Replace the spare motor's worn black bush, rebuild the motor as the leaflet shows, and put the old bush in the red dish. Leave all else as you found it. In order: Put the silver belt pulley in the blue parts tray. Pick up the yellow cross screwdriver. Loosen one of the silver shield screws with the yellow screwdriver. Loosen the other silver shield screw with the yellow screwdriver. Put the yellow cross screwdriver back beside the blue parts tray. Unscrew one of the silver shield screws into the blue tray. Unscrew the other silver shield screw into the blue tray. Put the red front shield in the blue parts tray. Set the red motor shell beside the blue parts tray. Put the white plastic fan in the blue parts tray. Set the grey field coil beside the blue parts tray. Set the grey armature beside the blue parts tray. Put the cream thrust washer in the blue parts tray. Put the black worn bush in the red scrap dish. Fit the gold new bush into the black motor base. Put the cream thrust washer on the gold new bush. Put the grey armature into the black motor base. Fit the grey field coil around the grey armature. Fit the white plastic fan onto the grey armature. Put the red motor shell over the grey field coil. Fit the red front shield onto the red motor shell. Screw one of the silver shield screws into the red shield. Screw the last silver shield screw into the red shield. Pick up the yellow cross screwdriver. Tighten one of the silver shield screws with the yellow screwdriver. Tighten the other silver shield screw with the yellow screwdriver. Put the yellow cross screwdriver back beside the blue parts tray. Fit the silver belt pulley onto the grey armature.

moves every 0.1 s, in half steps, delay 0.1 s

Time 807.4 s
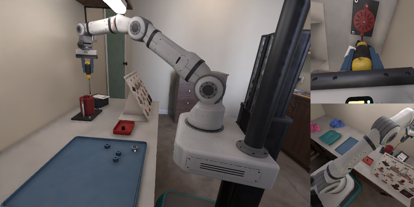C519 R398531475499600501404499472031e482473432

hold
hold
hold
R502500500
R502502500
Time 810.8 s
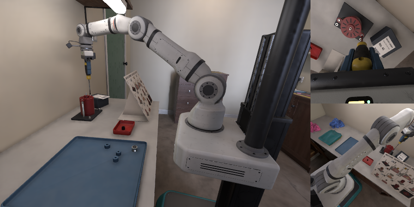C519 R399533474499600502450498587031e481473432

R500510500500562498500
R502510500500564500500
R502510502498564500500
R502510502498562500500
R500510498500562498500
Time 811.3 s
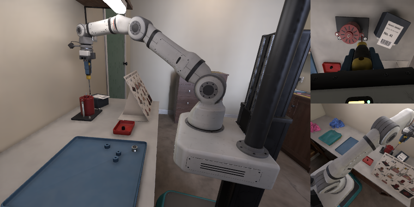C519 R399533474500600501502499600031e482473432

R500510498500562498500
R500510498500564498500
R498510502498564498500
R498510502498562498500
R502510502498562500500
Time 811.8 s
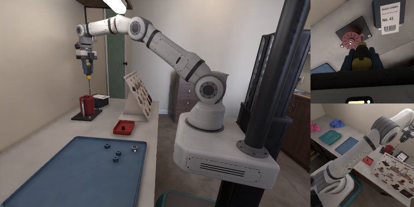C519 R399533474501600501553499584031e481475432

R502510498500562500500
R502510498500564500500
R498510498500562498500
R498510502498562498500
R498510502498562498500
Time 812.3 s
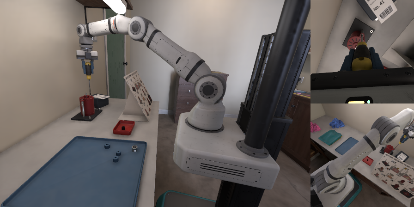C519 R399533473500600501589499545031e481474432

R502510502498564500500
R502510498500564500500
R498510500500562498500
R498510498500562498500
R498510502498562498500
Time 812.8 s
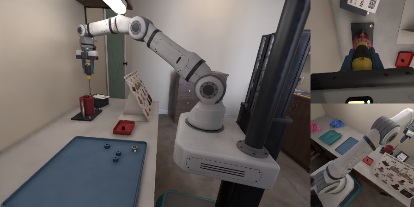C519 R398533473500600499600499493031e481474432

R500510500500564500500
R502510502498564500500
R502510500500562500500
R500510498500562500500
R498510498500562498500
